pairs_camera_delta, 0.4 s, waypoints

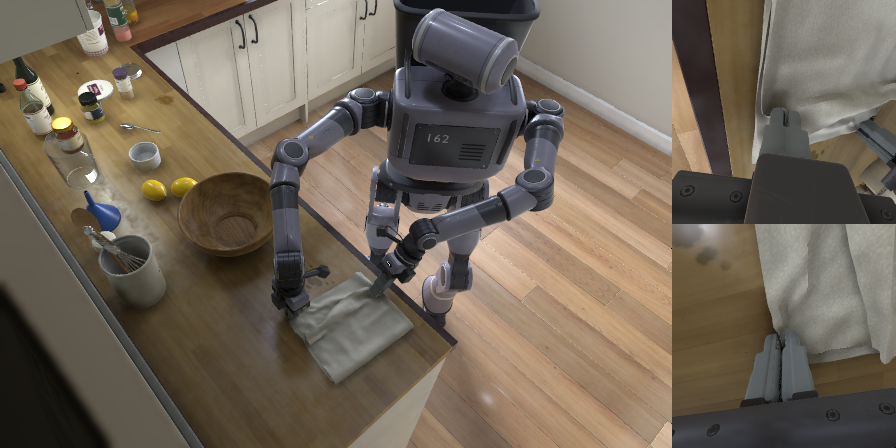R -112 225 1325, -4 63 78, 61 63 -48, 6. L 107 170 1354, -50 70 51, -67 5 -74, 3. Camera 1193, 2 -62 -78

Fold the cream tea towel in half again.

R: position x=+4 y=+5 z=-2 rotation rx=+0.1 ry=-0.1 rz=+0.0 grip=-5 | L: position x=+0 y=+1 z=+0 grip=+1
